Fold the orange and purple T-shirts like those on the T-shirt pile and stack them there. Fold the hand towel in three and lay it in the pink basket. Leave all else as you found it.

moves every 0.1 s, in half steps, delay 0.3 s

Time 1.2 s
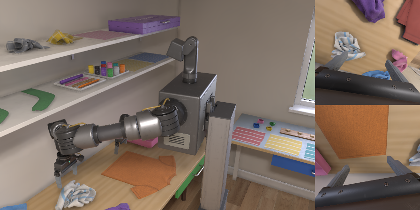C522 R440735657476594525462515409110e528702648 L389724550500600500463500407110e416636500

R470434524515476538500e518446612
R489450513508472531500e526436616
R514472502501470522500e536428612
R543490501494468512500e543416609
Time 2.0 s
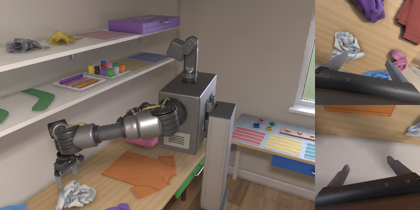C522 R434715667431568524483517403110e539677693 L389724550500600500463500407110e416636500

R668544540477502457500e563400561
R679536545479510453500e565404550
R685526545482516451500e564410538
R678514543486522453500e559420527
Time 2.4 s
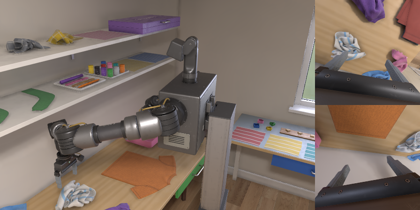C522 R461723672444582509494506400110e552657708 L389724550500600500463500407110e416636500

R669506537489524457500e557430518
R651498530489524461500e551440510
R631494522492524464500e545452508
R608490517494520470500e534462503
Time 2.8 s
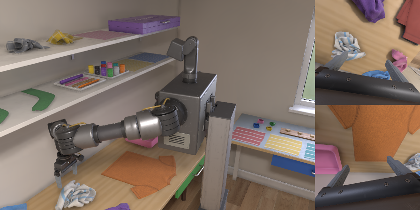C522 R498727681473596503482498402110e565640714 L389724550500600500463500407110e416636500

R579492510497516478500e520474501
R548494505498510487500
R521496502
hold
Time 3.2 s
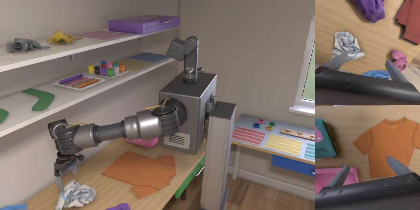C522 R523726685496600500466499406110e573631715 L389724550500600500463500407110e416636500

hold
hold
hold
R500500500500492497500 L504498499503502505500
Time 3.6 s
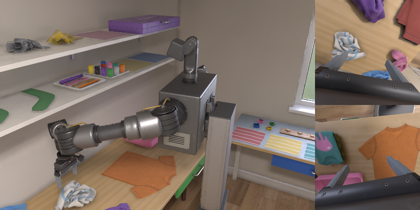C522 R527725686500600500463500407110e574630715 L389724550500600500463500407110e416636500

R498500501502484496500 L507494500504502509500e500494473
R498502501504476492500 L512490496508504514500e500486458
R500502503506472491500 L515488497510504517500e501486450
R500502503505468489500 L519488496512504521500
R500500503503466490500 L518488497512504521500
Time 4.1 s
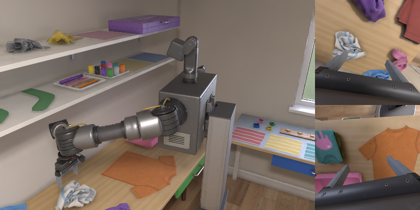C522 R527725686502600501470501405110e572631715 L390723550496600502462500407110e416635495

R497500502503466490500e465504503 L516486498512506521500
R497502502506468491500 L516486498511506519500
R497502502506468491500e460502502 L516486498511506519500e513514456
R500502503505468489500 L515486497511504519500
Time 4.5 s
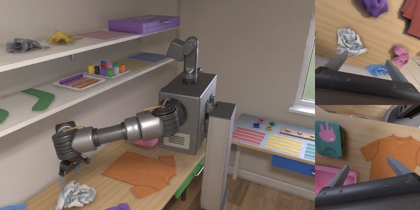C522 R527725686508600504493505400110e566634716 L394720549482598511459502409110e417634484

R498500504505466489500e463498504 L516486498512504521500
R500502503505466489500 L516484498512506521500
R498502504503468490500e458492500 L517484500511506519500
R498502501503468490500e453488499 L516484498511504519500
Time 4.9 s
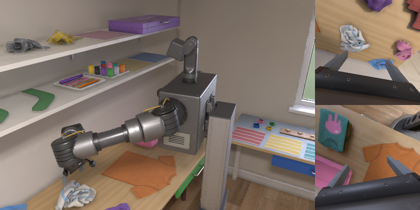C522 R526726687513599510516508402110e558635716 L397717549469593519455503411110e420636476

R496500505506468491500e455486502 L517486500512506521500
R498500504506468491500e454492498 L516486498512506521500
R498500504505468489500e457492499 L516484498512506521500
R498500504503466490500e459492495 L519486499512506521500
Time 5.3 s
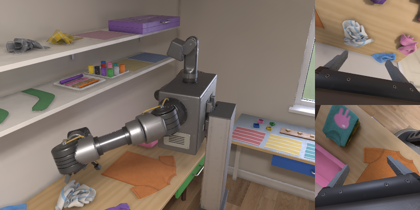C522 R526726688516597516540509409110e549633716 L400714549457586527452504413110e423639468

R496502505503466490500e459492495 L519486499512506521500
R496502505506468491500e458494496 L514486500512504521500
R496500505506468491500e455494492 L514482500512504521500
R497500502505468489500 L517482500512506521500
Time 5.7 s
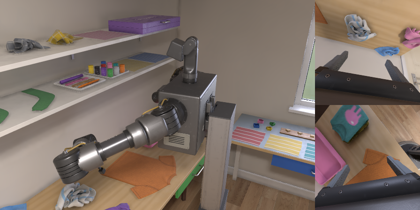C522 R525726689518596523561508421110e541631715 L404712548446576536447503415110e429643459

R497500502505468489500e457496491 L520480501512506521500
R498500504503468490500e460492489 L520480498512506521500
R498500504504466492500 L519480496513506522500
R498502504503468490500e461496486 L515482494512504524500
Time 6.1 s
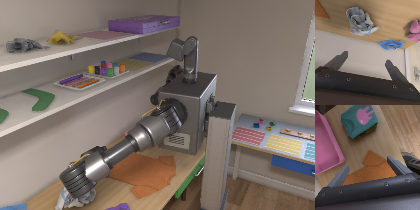C522 R525727690518593531578505437110e532631714 L407708549438565544444503417110e438652449

R497502502504474492500 L512486496509502520500
R497500502503480493500 L508490497509502516500
R500500500502488496500 L503494500
hold
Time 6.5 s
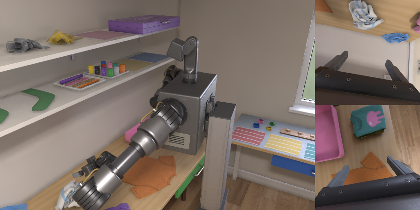C522 R524727690516591537590501457110e525630711 L411705548431552551441501419110e449663446

hold
hold
hold
B500500498
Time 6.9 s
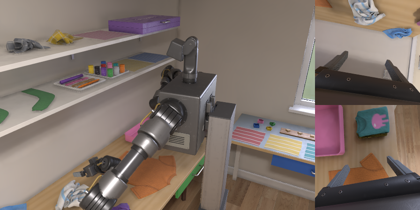C522 R524727690516590540593500463110e523630711 L412704547429547553440500420110e451666446

B500500494
B500500487
B500500480
B500500473
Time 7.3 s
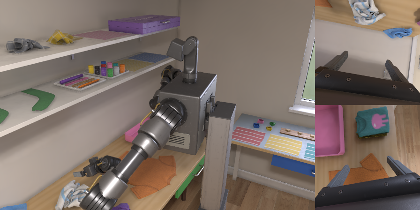C522 R524727691516590540593500463110e524630711 L412704548429547553440500420110e451666446

L502500503 B500500467
R503500500 B500500461
B500500455
B500500449
